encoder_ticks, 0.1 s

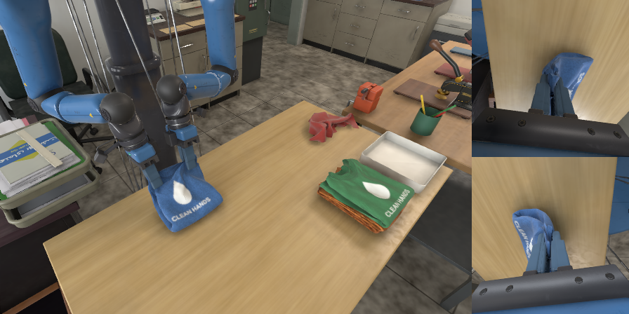R joints -28 -28 136 -1 -91 -71, 297 -107 99, 27 12 -96, -95 -13 -28, 10. L joints -57 -16 127 -14 -101 -27, 280 4 99, 29 -2 -96, 94 17 28, 10. Torso joints 724. Base. Camera 851 -196 650, -63 40 -66, 54 84 0
1732,1731,3592,2034,1015,1240,10,1402,1871,3498,1894,898,1738,10,724,0,0,2048

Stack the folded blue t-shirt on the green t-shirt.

1732,1731,3595,2032,1017,1240,5,1400,1873,3499,1887,895,1739,5,724,0,0,2048
